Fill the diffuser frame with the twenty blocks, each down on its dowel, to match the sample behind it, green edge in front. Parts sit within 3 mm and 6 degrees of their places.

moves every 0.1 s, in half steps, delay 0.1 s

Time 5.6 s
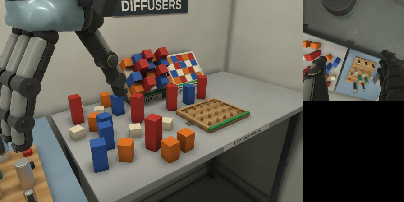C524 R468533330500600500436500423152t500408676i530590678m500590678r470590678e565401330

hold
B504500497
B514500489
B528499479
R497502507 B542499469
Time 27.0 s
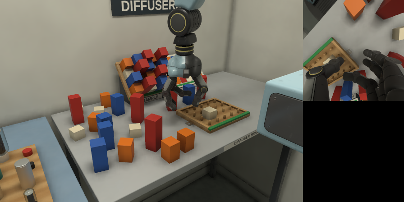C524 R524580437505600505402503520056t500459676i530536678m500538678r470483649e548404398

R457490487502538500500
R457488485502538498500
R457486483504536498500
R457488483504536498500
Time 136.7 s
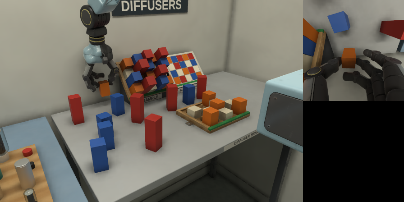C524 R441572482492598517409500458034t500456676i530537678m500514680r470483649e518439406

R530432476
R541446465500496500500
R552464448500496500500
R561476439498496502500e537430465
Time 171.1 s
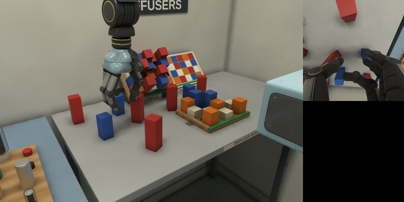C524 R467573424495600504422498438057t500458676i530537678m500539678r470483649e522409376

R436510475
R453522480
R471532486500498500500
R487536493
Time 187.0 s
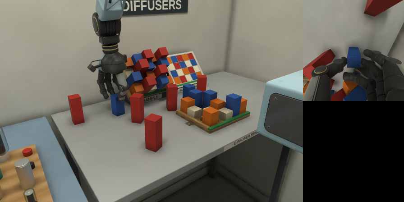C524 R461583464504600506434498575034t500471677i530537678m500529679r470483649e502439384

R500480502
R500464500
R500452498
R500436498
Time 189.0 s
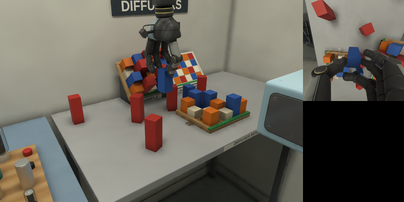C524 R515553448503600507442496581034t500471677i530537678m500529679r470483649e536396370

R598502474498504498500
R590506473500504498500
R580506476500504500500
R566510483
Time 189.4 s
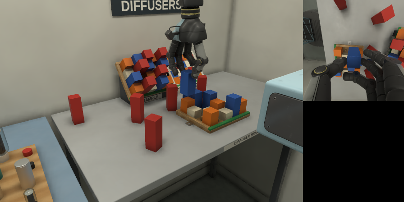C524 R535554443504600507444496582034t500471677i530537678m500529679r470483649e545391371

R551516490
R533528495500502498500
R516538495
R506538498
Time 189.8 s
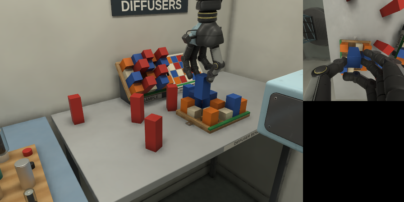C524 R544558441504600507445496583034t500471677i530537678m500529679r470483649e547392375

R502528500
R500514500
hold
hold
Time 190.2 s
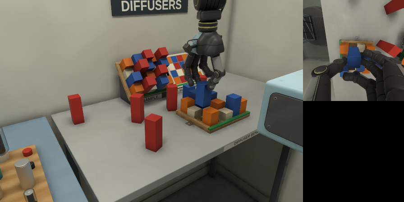C524 R544564440504600507445497583034t500471677i530537678m500529679r470483649e546394379

hold
hold
R500502500498500500500
R498506502
R498512502
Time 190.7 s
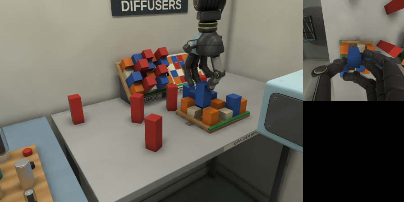C524 R544564441504600506445497583034t500471677i530537678m500529679r470483649e545395379

R500514500
R500516498
R500518496
R500520496
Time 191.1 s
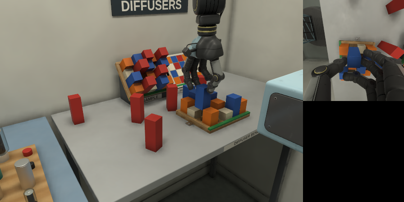C524 R544568440504600506445498583034t500471677i530537678m500529679r470483649e544396382

R502518496
R502512498
R502506498
hold
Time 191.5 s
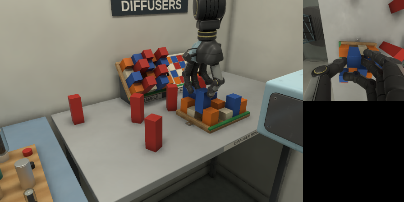C524 R544570440504600506445497583034t500471677i530537678m500529679r470483649e544398384

hold
R500500500
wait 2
R500502500498500498500
R500504500e484508497
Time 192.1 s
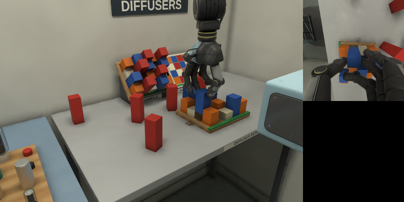C524 R544571440504600506445497583034t500471677i530537678m500529679r470483649e544398384

R498508500
R500512500
R504518502
R504522504
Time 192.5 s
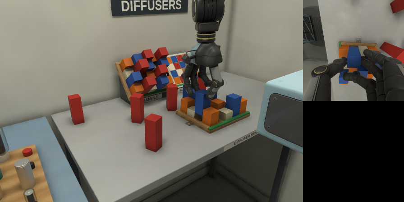C524 R544573440505600505445498583034t500471677i530537678m500529679r470483649e542400386

R502524502
R500522500
R500522502
R498520500
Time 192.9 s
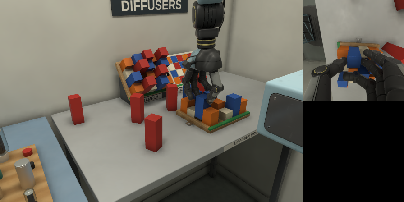C524 R544577440505600505445499583034t500471677i530537678m500529679r470483649e541403390

R500516500
R502510500
R502504500
hold
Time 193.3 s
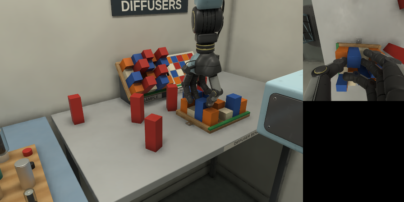C524 R544580440505600505445499583034t500471677i530537678m500529679r470483649e541405392

hold
hold
Rt500486500m500509500
Rt500486499
Rt500487499m500510500
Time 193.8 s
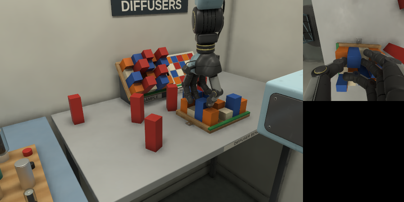C524 R544580440505600505445498583042t500467677i530537678m500532679r470483649e541405392

Rt500489499m500507500
Rt500497500m500502499
Rt500501500
Rt500503500m500499499
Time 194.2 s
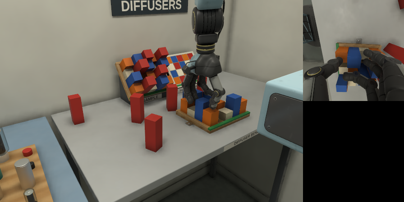C524 R544581440505600505445499583058t500458676i530537678m500539678r470483649e541405392

Rt500503500
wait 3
R500490500
R500478502
R500468502
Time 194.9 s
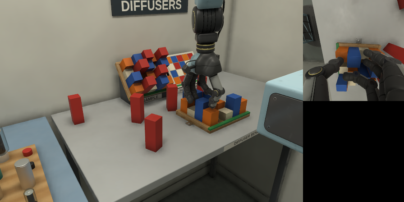C524 R544579441505600505445498583056t500459676i530537678m500539678r470483649e541403391

R500464506
R499470516
R498478528498502500500
R496488546498504502500
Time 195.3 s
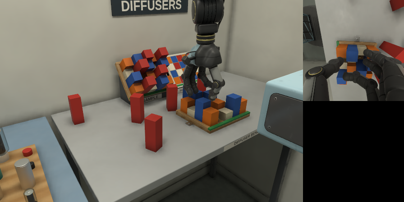C524 R544572443505600505445499584056t500459676i530537678m500539678r470483649e542401387

R493494566
R494498582500504504500
R491500592498506504500e495532544
R490504602498506504500
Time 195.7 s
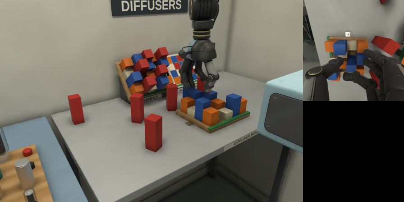C524 R543572459503600503448499585056t500459676i530537678m500539678r470483649e542405394

R488504605500506504500
R490504600500506504500
R493502588500506504500
R494506574500504504500
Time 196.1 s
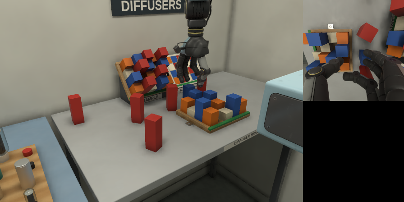C524 R540572479501600501452499588056t500459676i530537678m500539678r470483649e541414404

R495510562
R497522544500502502500
R498532528
R501538512
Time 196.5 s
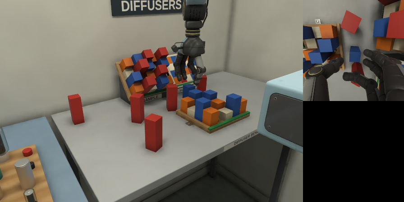C524 R539577489500600501453499588056t500459676i530537678m500539678r470483649e541421412

R504538504502500502500e497522518
R502532498e497518514
R498524498
R496512498
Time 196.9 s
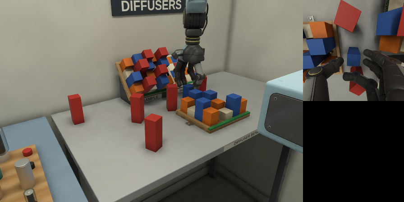C524 R540583489499600501453499588056t500459676i530537678m500539678r470483649e541425415

hold
hold
hold
Rt500512500m500491500
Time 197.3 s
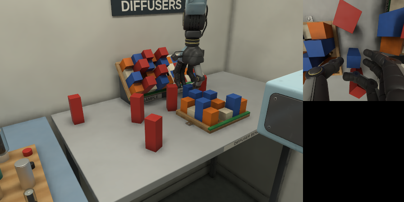C524 R539584489499600501453498588056t500459676i530537678m500539678r470483649e540425415

hold
Rm500492500
Rt500505500m500492500
Rt500503500m500493500
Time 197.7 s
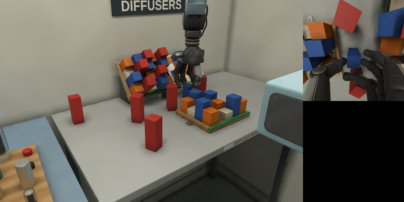C524 R539584489499600501453498588037t500469676i530537678m500530678r470483649e541425415

Rt500504500m500492500
Rt500507499m500491499
Rt500509498m500489498
Rt500510498m500488497
Rt500511497m500487496
Rt500512496
hold
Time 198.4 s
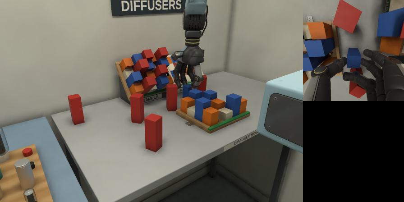C524 R539584489499600501453498588034t500471676i530537678m500529679r470483649e541425415

hold
R500492500
R500482500
R500468500
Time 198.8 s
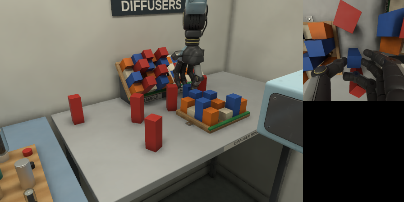C524 R539582489499600501453498588034t500472676i530537678m500530679r470483649e541424414

R500458498
R500444498
R504434498500498500500
R517436493
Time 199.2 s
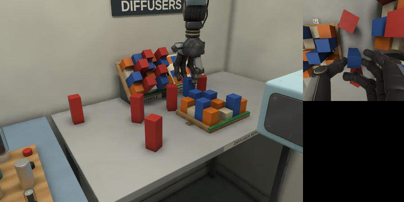C524 R540571489499600502453498588034t500472676i530537678m500530679r470483649e543417409

R529444488500496500500
R546458478500496500500
R560470471500494500500
R579482460500494500500
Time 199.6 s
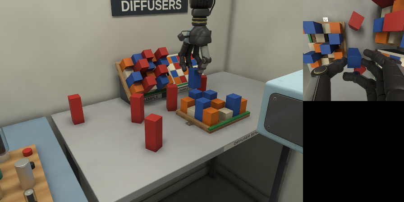C524 R548562485499600502450497587034t500472676i530537678m500530679r470483649e549408404

R588488455500494500500e549462484
R586492453500494500500e547466486
R576496456500494500500e545472487
R563500465500496500500e539480493
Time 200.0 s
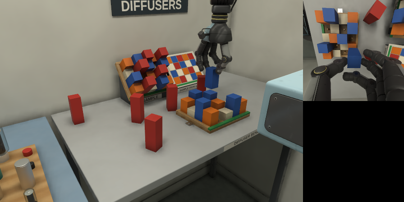C524 R565561476498600503446496584034t500472676i530537678m500530679r470483649e560401401

R552502476500498500500e530486498
R535504485500498500500e520492502
R523508488
R511514493
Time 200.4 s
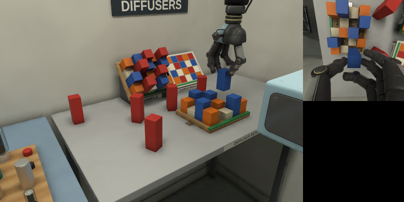C524 R573562472497600503445496583034t500472676i530537678m500530679r470483649e565399401

R504516498
R500512502
hold
R500500500
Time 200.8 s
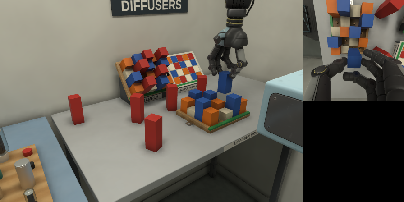C524 R574564472498600503445496583034t500472676i530537678m500530679r470483649e565400403

hold
hold
hold
R500502498502500502500
R500504500
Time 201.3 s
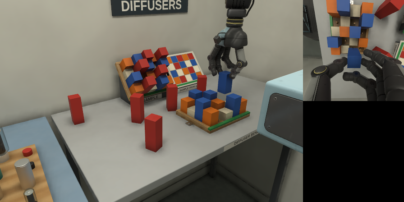C524 R574564471497600504445495583034t500472676i530537678m500530679r470483649e565400403

R502506500
R500508502
R498512500
R500516502
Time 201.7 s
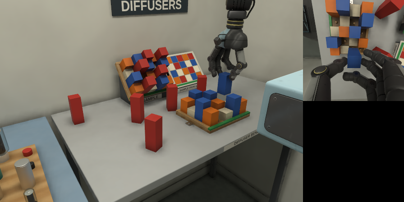C524 R574566472497600504445495583034t500472676i530537678m500530679r470483649e566401404

R500518502
R500518504
R498518504
R498520502
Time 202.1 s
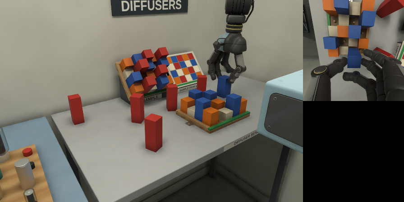C524 R573570472497600504445495583034t500472676i530537678m500530679r470483649e566404407

R500522500
R500522498
R500520496
R500522494
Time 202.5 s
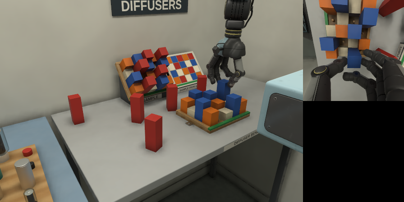C524 R573575472497600504445495583034t500472676i530537678m500530679r470483649e566406410

R500522496502500500500
R500522500
R502520500
R502516500
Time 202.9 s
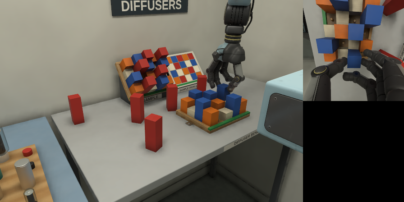C524 R573579472497600505445494583034t500472676i530537678m500530679r470483649e567409413

R502510500
hold
hold
hold
Rt500485500m500509500
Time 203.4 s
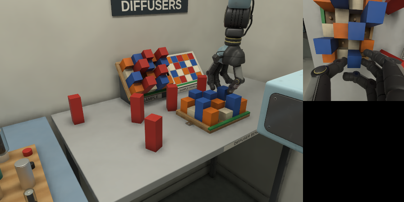C524 R574580472497600505445494583034t500472676i530537678m500530679r470483649e567409415

Rt500486500
Rt500486499m500509500
Rt500491500m500507500
Rt500498500m500502499
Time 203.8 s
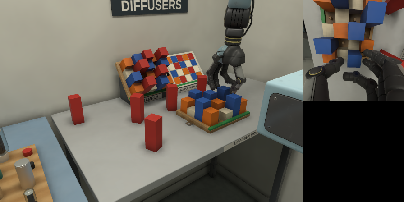C524 R574580472497600505445494583058t500458675i530537678m500539679r470483649e567409414

Rt500501500m500500499
hold
Rt500502500
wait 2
R498492500
R498482502500498500500
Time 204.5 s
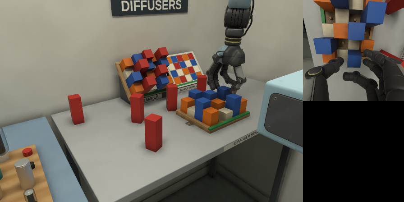C524 R574580472497600505445494583056t500459676i530537678m500539678r470483649e567409414

R496472506500494500500
R495468512500488498500
R488472523500480498500
R479480532500472498500
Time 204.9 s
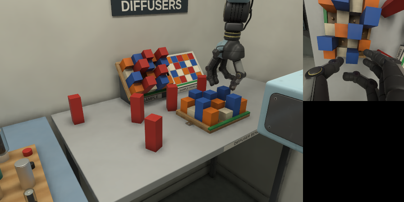C524 R572574474497600504438495578056t500459676i530537678m500539678r470483649e567406411

R475490542502468498500e486510505
R474494544502466496500e485514509
R476492544502464496500e491512511
R476490544502464496500
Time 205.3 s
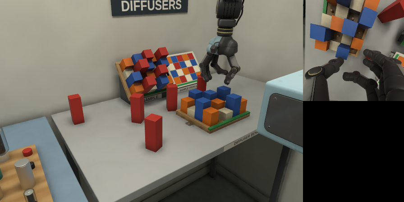C524 R567572483498600505421496561056t500459676i530537678m500539678r470483649e564409413

R478492544502464498500
R476494544502464498500
R476492544502464498500
R476490544502464496500
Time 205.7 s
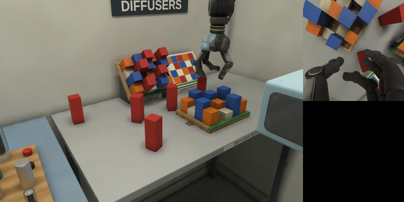C524 R562571492499600506408496539056t500459676i530537678m500539678r470483649e565411416

R476490544502464496500
R476492546502466498500
R479500540502472500500
R482512531502480500500
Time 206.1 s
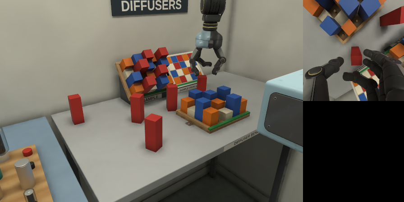C524 R558569501499600506401498516056t500459676i530537678m500539678r470483649e565415419

R487526515502490500500
R496532506502496500500
R502532500
R504526498
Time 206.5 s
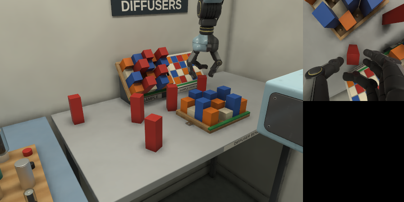C524 R556576503499600507401498511056t500459676i530537678m500539678r470483649e565419423

R502514498
R500504500
hold
hold
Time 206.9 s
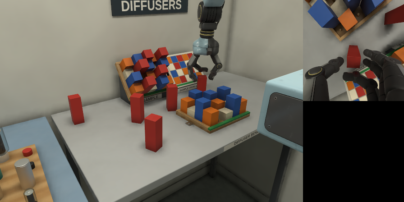C524 R556577503499600507401498511056t500459676i530537678m500539678r470483649e565420424

R500502500
R498502500
hold
hold
hold
